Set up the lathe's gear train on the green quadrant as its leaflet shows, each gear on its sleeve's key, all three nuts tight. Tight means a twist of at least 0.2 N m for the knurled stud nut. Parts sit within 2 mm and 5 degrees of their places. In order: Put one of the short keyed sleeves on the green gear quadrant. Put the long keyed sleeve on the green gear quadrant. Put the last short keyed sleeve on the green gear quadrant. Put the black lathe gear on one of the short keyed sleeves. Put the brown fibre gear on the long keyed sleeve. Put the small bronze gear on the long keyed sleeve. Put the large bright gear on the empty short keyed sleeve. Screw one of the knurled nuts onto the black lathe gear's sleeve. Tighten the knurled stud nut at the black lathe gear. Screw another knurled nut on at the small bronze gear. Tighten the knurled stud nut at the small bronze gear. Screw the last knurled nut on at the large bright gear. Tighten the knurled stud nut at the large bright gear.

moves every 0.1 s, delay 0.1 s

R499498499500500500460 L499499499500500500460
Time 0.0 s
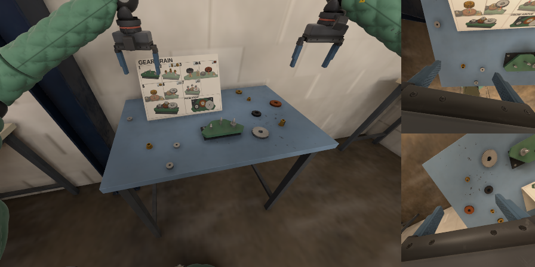C543 R603551398496600504400496497110e671547307 L452550390498600498600502495110e346551334

R499502499500504500460e498500503 L499502497500500500460
R499509499500509500460e501494498 L499506494500500500460e498499498
R500518499500519500460e504486492 L499515489501500500460e491494492
R500528499501530500460e506482489 L499524484501500500460e486491485
R499534498501536500471e505492492 L499531480500500500467e483485481
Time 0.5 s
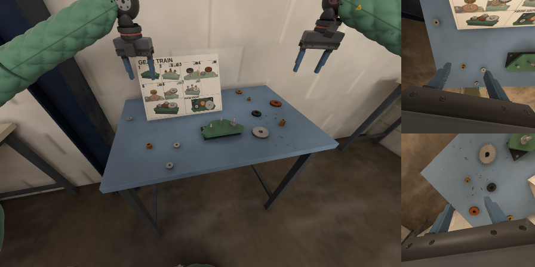C543 R603558398497600504402496518055e673543304 L452556387497600499600502495070e343549331

R500538497500539500500e503506496 L498539477e483494482
R500540499500540500500e502514499 L498543476e487509486
R500539500500540500500e501515500 L499543476e488518489
R500539500500540500500e501513500 L499541475
R500538499501540500500 L499540474500500499500
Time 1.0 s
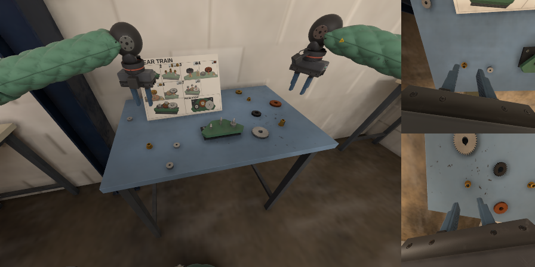C543 R602580398501600505440497580037e676544299 L451578376497600499600503495037e334548322

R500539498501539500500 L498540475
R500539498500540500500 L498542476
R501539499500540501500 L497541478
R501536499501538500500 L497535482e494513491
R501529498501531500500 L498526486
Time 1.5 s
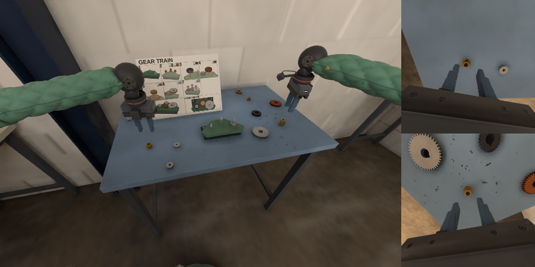C543 R602601399504600503510496599037e678552297 L451600363498600499600502495037e329558315

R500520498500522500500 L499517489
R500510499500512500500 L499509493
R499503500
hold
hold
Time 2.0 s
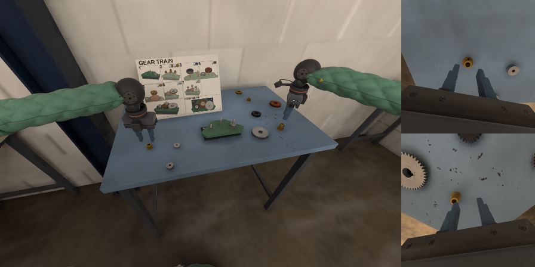C543 R602610399505600502538496593037e678555297 L450608360498600499600502495037e327562312

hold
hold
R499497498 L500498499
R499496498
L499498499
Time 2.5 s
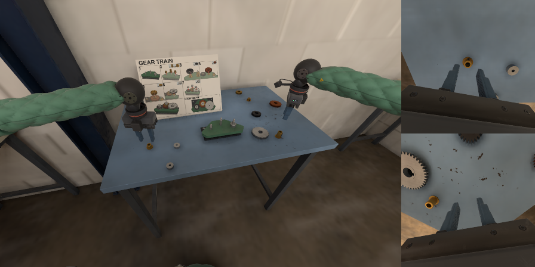C543 R602610399505600502537496593037e678555297 L450608360498600499600502495037e327562312

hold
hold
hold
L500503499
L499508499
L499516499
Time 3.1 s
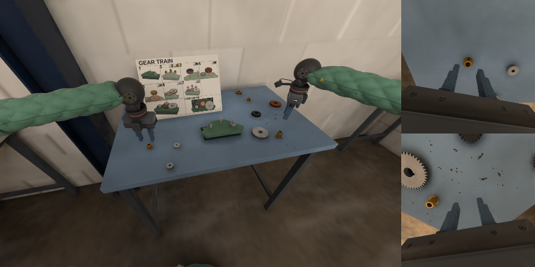C543 R602610399505600502537496593037e678555297 L450608360498600499600502495037e327562312

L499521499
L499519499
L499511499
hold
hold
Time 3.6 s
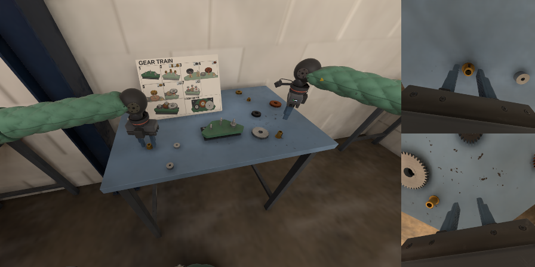C543 R602610399505600502537496593037e678555297 L450617360498600498600502495037e327566311

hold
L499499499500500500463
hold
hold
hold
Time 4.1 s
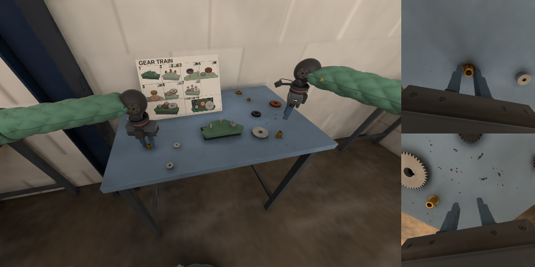C543 R602610399505600502537496593037e678555297 L450618360498600498600502495019e327566311

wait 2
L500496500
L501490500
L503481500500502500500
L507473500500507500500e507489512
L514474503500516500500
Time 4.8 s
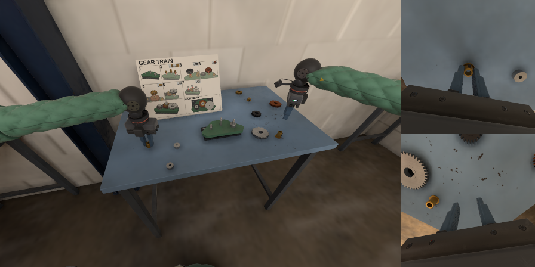C543 R602610399505600502537496593037e678555297 L450614360498600498600502494018e327565312

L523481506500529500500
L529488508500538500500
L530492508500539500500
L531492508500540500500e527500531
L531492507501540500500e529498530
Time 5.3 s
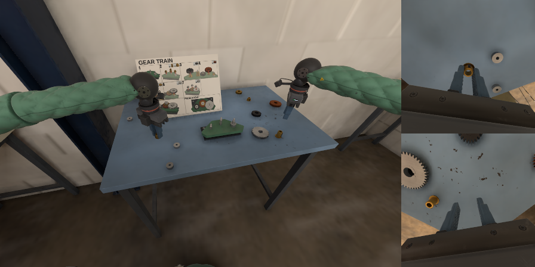C543 R602609399505600502537496593037e678555297 L461605360497600499582502443018e337561324

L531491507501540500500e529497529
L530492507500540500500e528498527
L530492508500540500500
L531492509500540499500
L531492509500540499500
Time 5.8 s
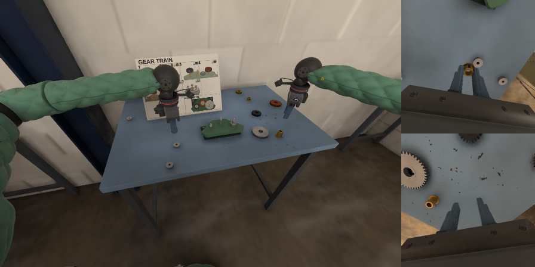C543 R602609399505600502537496593037e678555296 L474600362497600501521502402018e351559339

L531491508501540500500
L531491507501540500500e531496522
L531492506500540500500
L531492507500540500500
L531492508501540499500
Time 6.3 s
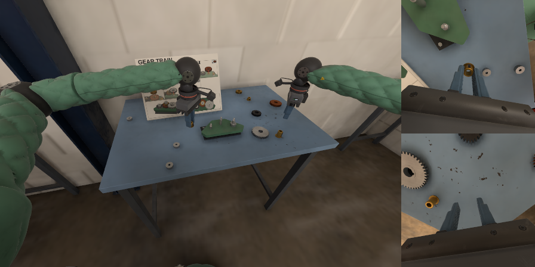C543 R602609398505600502537496593037e678555296 L486597368499600502448502414018e367557350

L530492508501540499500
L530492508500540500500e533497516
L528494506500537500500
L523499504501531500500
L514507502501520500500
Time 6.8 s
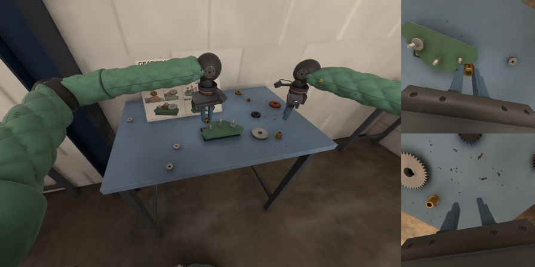C543 R601611398505600502537496593037e677556296 L500596377501600502404502472018e383558359

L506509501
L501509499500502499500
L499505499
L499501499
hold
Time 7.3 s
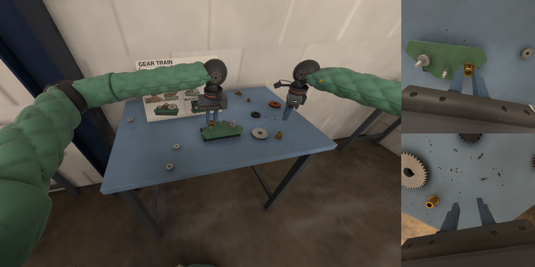C543 R601611398505600502537496593037e677556296 L504600379502600502400502490018e387560360

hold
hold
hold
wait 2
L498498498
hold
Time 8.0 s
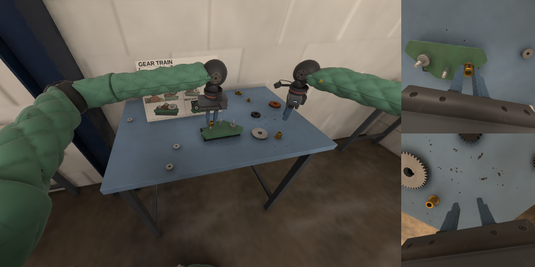C543 R601611398505600502537496593037e677556296 L504600379502600502401502490018e387561360

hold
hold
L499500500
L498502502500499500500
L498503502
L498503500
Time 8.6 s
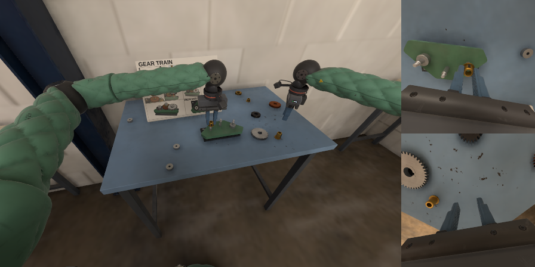C543 R601611398505600502537496593037e677556296 L503601379502600502401502490018e386561360

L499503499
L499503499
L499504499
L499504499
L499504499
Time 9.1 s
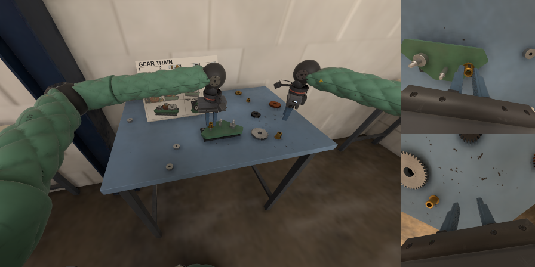C543 R601611398505600502537496593037e677556296 L503603380502600502401502489018e386562360

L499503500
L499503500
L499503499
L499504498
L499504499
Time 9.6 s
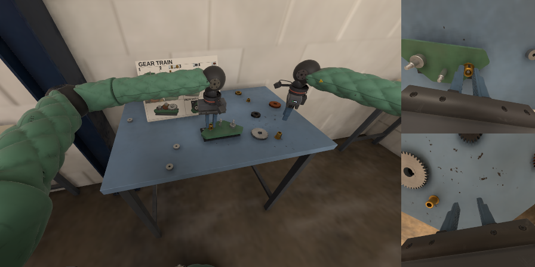C543 R601611398505600502537496593037e677556296 L503606380502600502401502489018e386564360

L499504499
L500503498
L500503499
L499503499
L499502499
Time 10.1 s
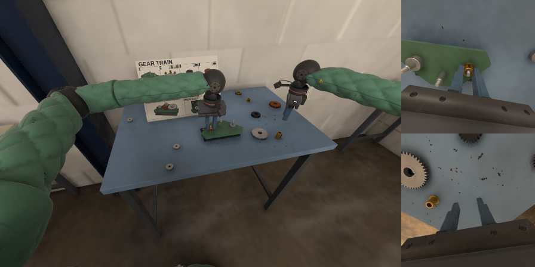C543 R601611398505600502537496593037e677556296 L503609380502600502401502489018e386565360

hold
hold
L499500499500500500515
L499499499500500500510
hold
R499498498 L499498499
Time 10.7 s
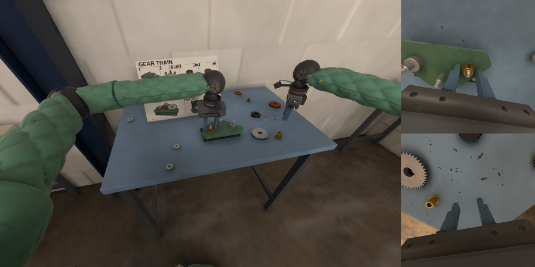C543 R601611398505600502537496593037e677556296 L503609380502600502401502489028e386566360

R496496493 L499493499
R493493487 L498486499
R486489478 L496474499
R481486470 L491466499500498500500
R479487465 L475475501500486500500e482489493
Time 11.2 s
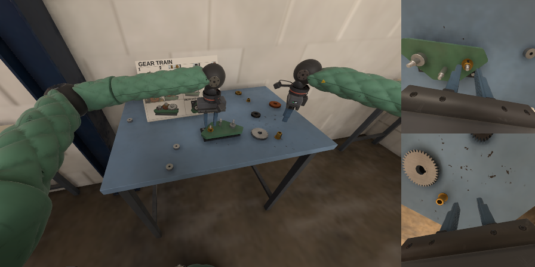C543 R597609391505600503537496593037e678555294 L502602380502600502401502489028e386563360

R479492463 L459489505500474500516e467497485
R482506471 L448501508500468500500e461503480
R488521482 L445506509500467500500e459505477
R495531491 L446507509499468500500e459507475
R499530496 L448505508500468500500e461504474
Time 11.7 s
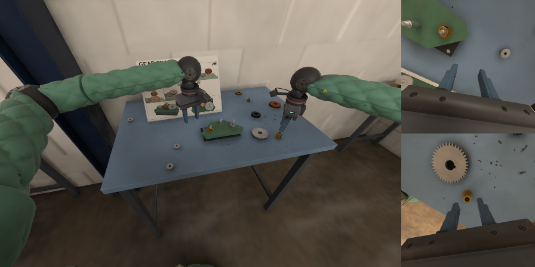C543 R589612378506600503537495593037e681556290 L480599381501600503419502442044e368560351

R500524498 L448505506500469500500
R500517498 L445504506500468500500
R499507498 L446504506500468500500
L448504507500468501500
L449505507500468501500e474501474
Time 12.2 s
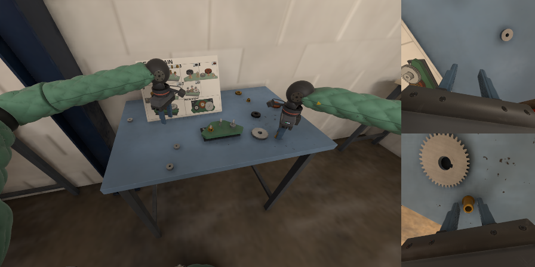C543 R590622377505600502537496593037e681560289 L455602382499600503466502406044e346562334

L449506506500468500500e474500472
L448505506500469500500e476501472
L446504506500468500500e478501472
L447505506500468500500e480502473
L449506508500469500500e482502475
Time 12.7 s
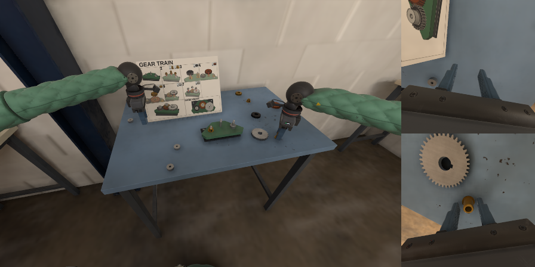C543 R590623377505600502537496593037e682560289 L431606385498600501526502403044e331562317

L450506513500468500500e487500481
L455504520500470500500
L465501528500481500500
L474500532
L487500525501500501500
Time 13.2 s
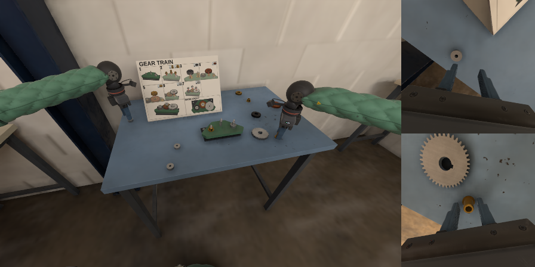C543 R590622377505600502537496593037e682560289 L411608398498600500568501426044e324561307

L495499516
L499498507
hold
hold
hold
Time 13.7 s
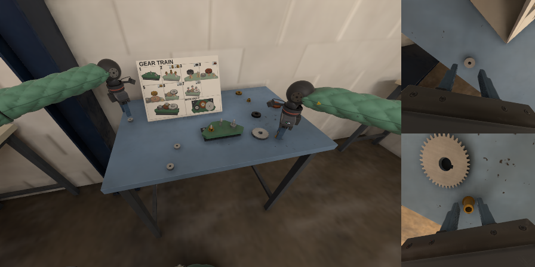C543 R590622377505600502537496593037e682560289 L408608404497600500567502426044e326562310

hold
hold
L502499499
R500500499
hold
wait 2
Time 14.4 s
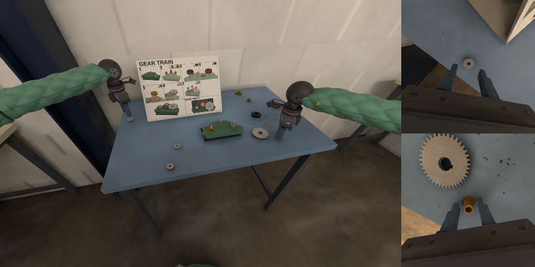C543 R590622377505600502537496593037e682560289 L409609404497600500567502426044e326562310

R501498499500500500463
hold
hold
hold
R500496499
R500491499
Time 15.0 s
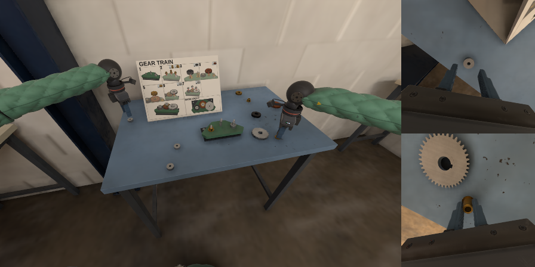C543 R590622377505600502537496593019e682560289 L409609404497600500567502426044e326562310

R499480499e499493504
R498468498e497489507
R489463500500502500500e495489514 Le504503505
R473469503500505500500e486494527 L500499499
R461476505500506500500e480493537
